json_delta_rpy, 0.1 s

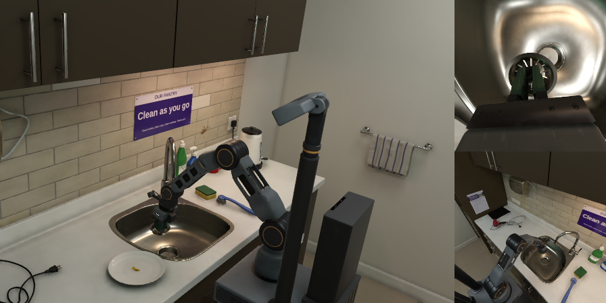R 583 29 915, 28 2 -96, 6 -100 0, 12. Camera -461 1254 1888, 49 -80 -36, -82 -56 11

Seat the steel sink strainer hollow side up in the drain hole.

{"arm": {"position": {"x": -2.9, "y": -14.1, "z": -17.6}, "rotation": {"roll": 0.1, "pitch": 0.0, "yaw": -1.5}, "grip": 0.08}}
